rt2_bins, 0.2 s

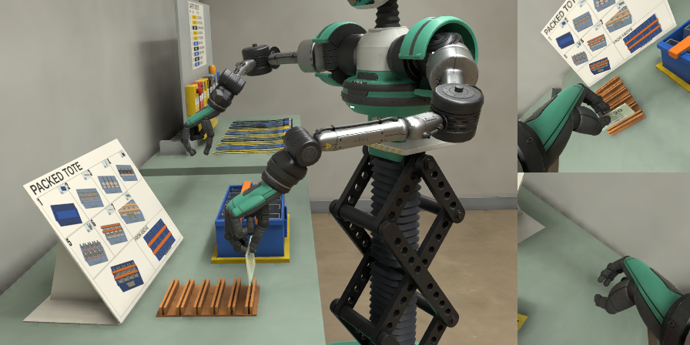R 480 -264 177, 0 0 -100, 82 -58 0, 24, tips 15 27 124, 23 66 125, 6 66 125, -10 40 66, -21 39 60. L 612 332 114, 0 0 -100, -86 50 0, 0, tips 15 -40 123, 25 -51 125, 6 -52 125, -10 -40 59, -21 -39 53. Base. Camera 1016 1205 507, -43 -87 -25, -89 45 -4

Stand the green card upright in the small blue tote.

0 128 128 128 128 128 128 190 128 128 128 128 128 128 128 128 128 128 128 128 128 128 128 128 128 135 128 128 128 255 128 128 128 128 128 128 128 128 128 128 128 128 128 128 128 128 128 128
